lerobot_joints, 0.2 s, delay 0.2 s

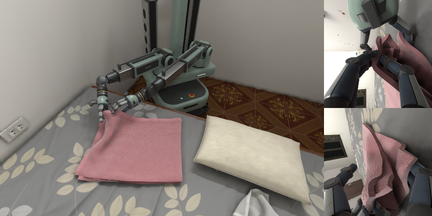R joints 70 93 75 56 -63 110, 432 -683 68, 86 -20 -47, -45 11 -88, 96, tips 0 -57 145, 12 57 147, -12 56 146. L joints -60 89 210 69 -17 -70, 417 -614 109, 23 -96 -13, -3 13 -99, 1, tips 0 10 145, 12 -5 147, -12 -11 148. Torso joints 83. Camera 1068 -612 775, -63 28 -73, 39 92 1
{"right_j1.pos": 69.7, "right_j2.pos": 93.0, "right_j3.pos": 75.2, "right_j4.pos": 56.4, "right_j5.pos": -62.6, "right_j6.pos": 109.9, "right_grip.pos": 76, "right_thumb_x.pos": 0.0, "right_thumb_y.pos": -56.9, "right_thumb_z.pos": 145.5, "right_index_x.pos": 11.5, "right_index_y.pos": 56.5, "right_index_z.pos": 146.7, "right_middle_x.pos": -11.5, "right_middle_y.pos": 56.4, "right_middle_z.pos": 146.5, "left_j1.pos": -60.5, "left_j2.pos": 88.6, "left_j3.pos": 210.4, "left_j4.pos": 68.9, "left_j5.pos": -17.0, "left_j6.pos": -70.0, "left_grip.pos": 1, "left_thumb_x.pos": 0.0, "left_thumb_y.pos": 10.3, "left_thumb_z.pos": 145.3, "left_index_x.pos": 11.5, "left_index_y.pos": -4.7, "left_index_z.pos": 146.6, "left_middle_x.pos": -11.5, "left_middle_y.pos": -10.6, "left_middle_z.pos": 147.9, "t1.pos": 82.9}

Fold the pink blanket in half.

{"right_j1.pos": 69.7, "right_j2.pos": 93.0, "right_j3.pos": 75.2, "right_j4.pos": 56.4, "right_j5.pos": -62.6, "right_j6.pos": 109.9, "right_grip.pos": 76, "right_thumb_x.pos": 0.0, "right_thumb_y.pos": -57.0, "right_thumb_z.pos": 144.8, "right_index_x.pos": 11.5, "right_index_y.pos": 56.3, "right_index_z.pos": 146.7, "right_middle_x.pos": -11.5, "right_middle_y.pos": 56.0, "right_middle_z.pos": 146.8, "left_j1.pos": -59.8, "left_j2.pos": 88.3, "left_j3.pos": 211.3, "left_j4.pos": 82.3, "left_j5.pos": -17.2, "left_j6.pos": -83.1, "left_grip.pos": 0, "left_thumb_x.pos": 0.0, "left_thumb_y.pos": -17.9, "left_thumb_z.pos": 128.5, "left_index_x.pos": 11.5, "left_index_y.pos": 16.8, "left_index_z.pos": 133.8, "left_middle_x.pos": -11.5, "left_middle_y.pos": 15.8, "left_middle_z.pos": 134.2, "t1.pos": 82.9}
